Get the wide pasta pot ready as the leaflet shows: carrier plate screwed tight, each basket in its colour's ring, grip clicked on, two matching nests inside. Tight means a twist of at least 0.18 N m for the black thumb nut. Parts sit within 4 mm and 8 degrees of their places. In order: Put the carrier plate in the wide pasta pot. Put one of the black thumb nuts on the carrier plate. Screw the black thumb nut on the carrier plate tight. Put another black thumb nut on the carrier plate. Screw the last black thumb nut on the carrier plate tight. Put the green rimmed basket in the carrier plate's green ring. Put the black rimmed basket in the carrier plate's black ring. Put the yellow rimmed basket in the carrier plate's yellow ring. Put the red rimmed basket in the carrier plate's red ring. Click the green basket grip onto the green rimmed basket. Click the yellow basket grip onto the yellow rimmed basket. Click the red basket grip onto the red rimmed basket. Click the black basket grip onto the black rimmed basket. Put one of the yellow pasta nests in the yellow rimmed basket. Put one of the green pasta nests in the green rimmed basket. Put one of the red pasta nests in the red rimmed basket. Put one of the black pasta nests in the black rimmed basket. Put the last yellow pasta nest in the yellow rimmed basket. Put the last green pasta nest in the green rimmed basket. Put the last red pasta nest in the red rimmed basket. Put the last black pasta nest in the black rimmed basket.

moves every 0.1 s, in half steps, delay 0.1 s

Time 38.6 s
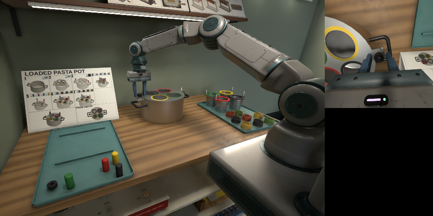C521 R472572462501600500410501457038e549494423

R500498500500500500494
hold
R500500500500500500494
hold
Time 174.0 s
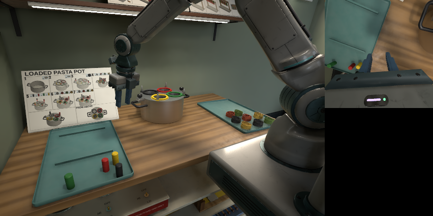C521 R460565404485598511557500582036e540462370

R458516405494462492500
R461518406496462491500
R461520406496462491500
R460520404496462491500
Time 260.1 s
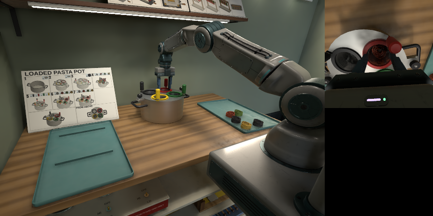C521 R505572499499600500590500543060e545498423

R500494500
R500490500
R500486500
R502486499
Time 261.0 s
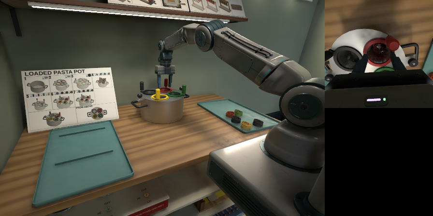C521 R505570499499600500590500543060e545497422

R505482497
R517462494500500500506
R545446483500502500500
R573446471500506500500e525414459
R593450466500510500500
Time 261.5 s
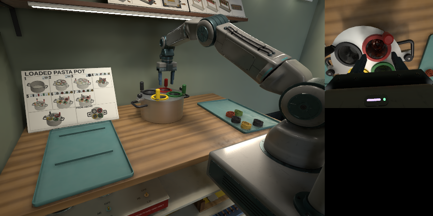C521 R511562497499600500591501542066e549485417

R598460464500514500500
R604470463499516498500
R606478462499516498505
R605484460499516498500
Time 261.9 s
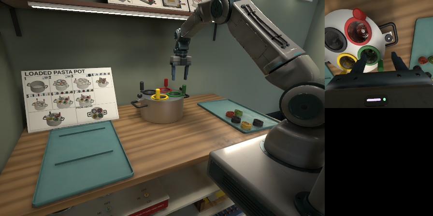C521 R532554490499600501595500533066e558468408

R604492458500516500497
R605498460500514500500
R605500460499514498500
R604506463499516498500
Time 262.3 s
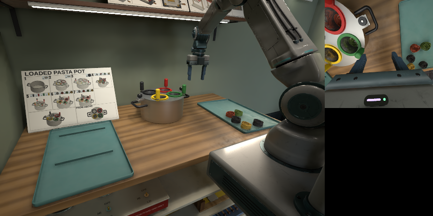C521 R553553481499600501597501522068e568458400

R604514463499516498500
R604520463500516500500
R603526461498516501500
R600536463498516501500
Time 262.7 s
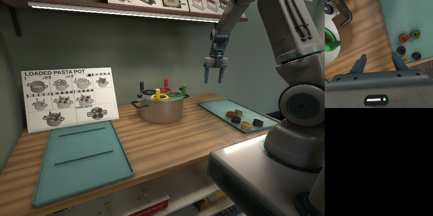C521 R575556474499600501599500511068e576453396

R596544464499516498500
R589554468499514498500
R579566471500514500500
R567580474500514500500e509520538
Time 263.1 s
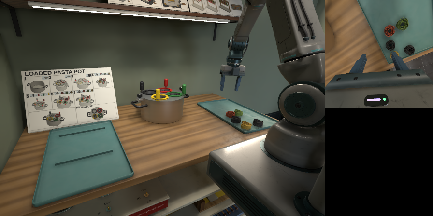C521 R595566466500600500600500500068e582453399

R554588478499512498500
R535584485499508498500
R521572492
R511552495
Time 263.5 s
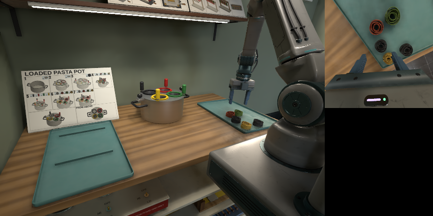C521 R604584463500600500600500493068e583460409

R503532496
R500514500
hold
R500500500
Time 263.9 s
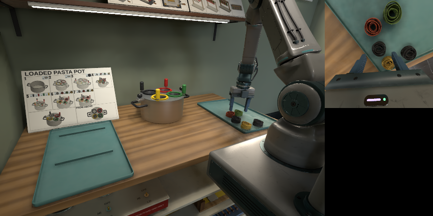C521 R605590462500600500600500493068e584462411

hold
R500502500
R500512500
R500524500
R502534499
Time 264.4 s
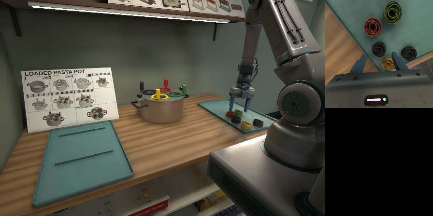C521 R605591462500600500600500493068e584463413

R502538499
R502534499
R500528500
R500522500
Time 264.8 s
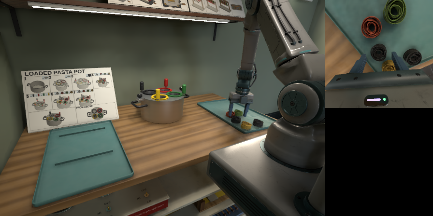C521 R606598462500600500600500493068e585467418

R500516500
R500508500
hold
hold
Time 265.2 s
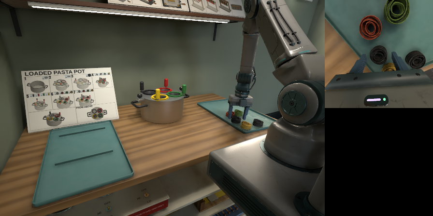C521 R606601462500600500600500493068e585468419

R500500500500500500460
R500500500500500500460
R500500500500500500460
R500500500500500500490
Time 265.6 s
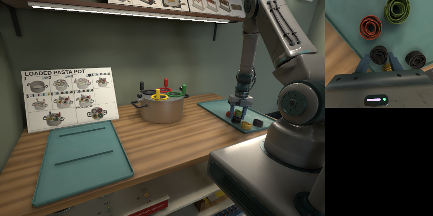C521 R605601462500600500600500493050e585468419

R500496500500500500490
R497482499500500500490
R489464501
R459448502
R425442501500496500500
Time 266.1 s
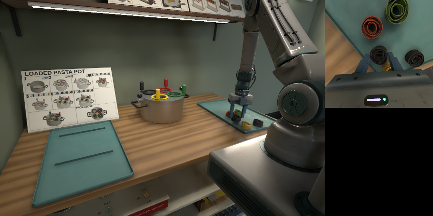C521 R604596462500600500600500492050e583464414

R407442496500492500500
R404444491500488500500
R404446486500486500500
R404448485500482500500
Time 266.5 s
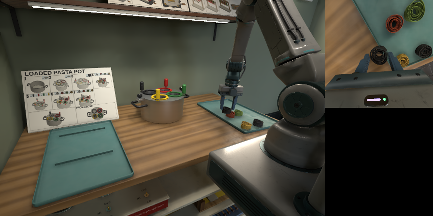C521 R585584461500600501600500499050e574458403

R402450485500480500500
R401452488500480500500e471484454
R398456492500480500500e470490461
R397458494500478500500e474494468
